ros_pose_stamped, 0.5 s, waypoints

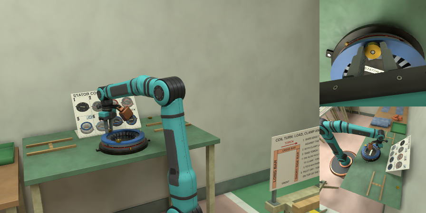R 678 82 79, 1 0 -100, 44 -90 0, 29. Base. Camera -961 764 641, 82 -52 -24, -55 -84 -5
pose: {position: {x: 0.6777, y: 0.0817, z: 0.0795}, orientation: {x: 0.974, y: 0.225, z: 0.003, w: 0.002}}
gripper: {position: 0.0290}
base: {forward: 0.0000, left: 0.0000, turn_left: 0.000}

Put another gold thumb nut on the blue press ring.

pose: {position: {x: 0.6779, y: 0.0814, z: 0.0792}, orientation: {x: 0.987, y: 0.159, z: 0.002, w: 0.000}}
gripper: {position: 0.0000}
base: {forward: -0.0002, left: -0.0001, turn_left: 0.000}
